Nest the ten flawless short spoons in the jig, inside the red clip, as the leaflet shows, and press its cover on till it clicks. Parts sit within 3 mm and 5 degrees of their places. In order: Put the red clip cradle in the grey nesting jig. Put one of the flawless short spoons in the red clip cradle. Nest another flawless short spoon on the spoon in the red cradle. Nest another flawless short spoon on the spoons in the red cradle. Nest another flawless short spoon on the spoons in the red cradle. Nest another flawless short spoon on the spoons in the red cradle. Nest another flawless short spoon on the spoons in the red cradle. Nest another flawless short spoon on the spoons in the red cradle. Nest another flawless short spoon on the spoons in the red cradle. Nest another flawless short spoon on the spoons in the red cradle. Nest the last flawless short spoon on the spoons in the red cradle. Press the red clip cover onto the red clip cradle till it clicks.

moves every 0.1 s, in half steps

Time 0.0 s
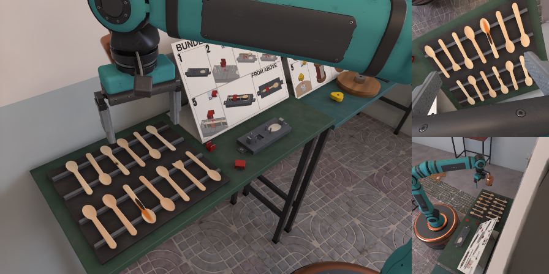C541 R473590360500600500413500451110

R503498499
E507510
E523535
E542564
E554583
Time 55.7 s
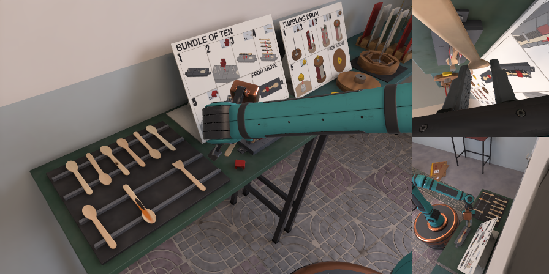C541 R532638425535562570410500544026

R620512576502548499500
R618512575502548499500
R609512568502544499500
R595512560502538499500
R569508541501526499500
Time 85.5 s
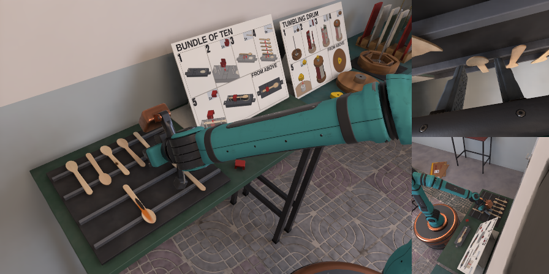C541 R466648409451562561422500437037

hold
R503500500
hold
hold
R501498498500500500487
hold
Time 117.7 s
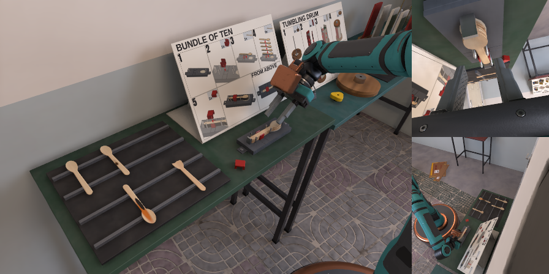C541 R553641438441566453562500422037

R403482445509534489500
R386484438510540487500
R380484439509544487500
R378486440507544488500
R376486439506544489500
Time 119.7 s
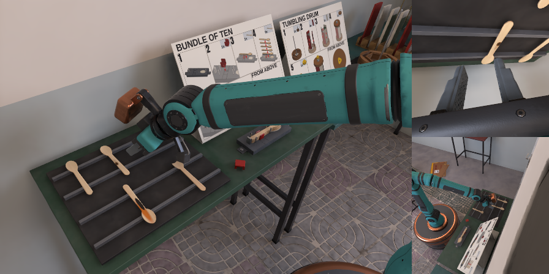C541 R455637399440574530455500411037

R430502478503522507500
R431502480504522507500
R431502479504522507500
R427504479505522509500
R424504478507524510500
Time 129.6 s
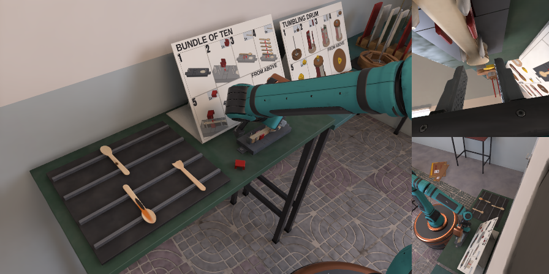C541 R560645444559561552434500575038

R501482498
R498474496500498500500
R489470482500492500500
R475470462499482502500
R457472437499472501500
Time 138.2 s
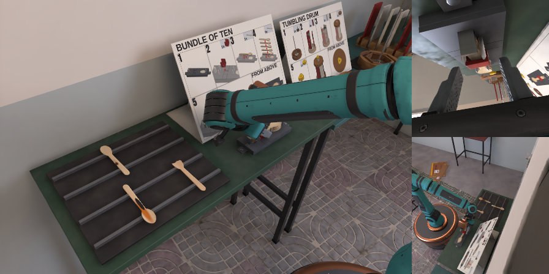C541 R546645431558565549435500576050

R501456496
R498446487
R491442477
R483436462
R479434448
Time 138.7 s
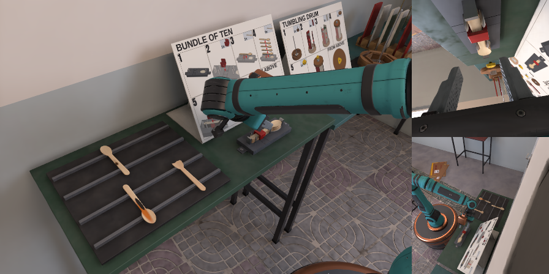C541 R544635428558565550435500576050

R476438442
R476448445
R483462459
R489478472
hold
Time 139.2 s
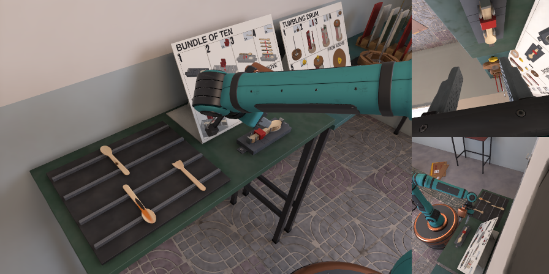C541 R539625418558564550435500576050

hold
hold
hold
hold
hold
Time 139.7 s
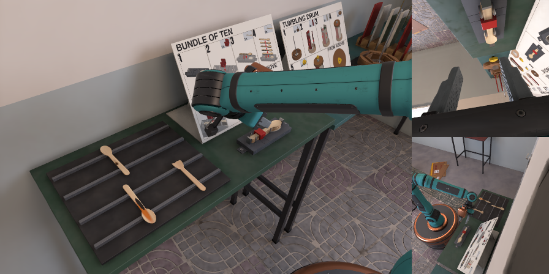C541 R539625418558564549435500576050

hold
hold
hold
hold
hold
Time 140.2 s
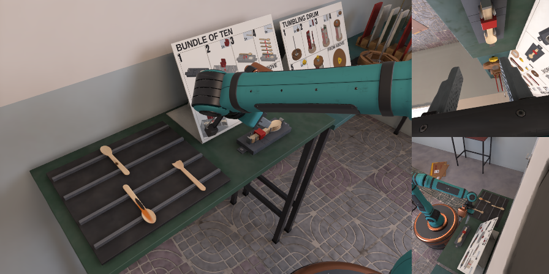C541 R539625418558564549435500576050

done
